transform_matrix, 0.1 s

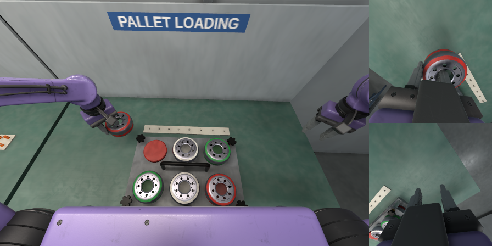R 372 -469 194, 0 0 -100, -56 -83 0, 48. L 417 295 150, 0 1 -100, 65 -76 -1, 39. Base. Head 0 57. Camera 120 1 646, 54 0 -84, 0 -100 0
right matrix: 0.826 -0.564 0.002 0.372 -0.564 -0.826 -0.001 -0.469 0.002 0.000 -1.000 0.194; gripper: 0.048
left matrix: 0.756 0.654 0.004 0.417 0.654 -0.756 0.011 0.295 0.010 -0.006 -1.000 0.150; gripper: 0.039
base: 0.000 0.000 0.000
head: 0.001 0.999

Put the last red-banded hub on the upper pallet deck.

right matrix: 0.826 -0.564 0.002 0.371 -0.564 -0.826 0.000 -0.470 0.002 -0.001 -1.000 0.194
left matrix: 0.849 0.528 0.005 0.380 0.528 -0.849 0.001 0.233 0.005 0.001 -1.000 0.158; gripper: 0.028
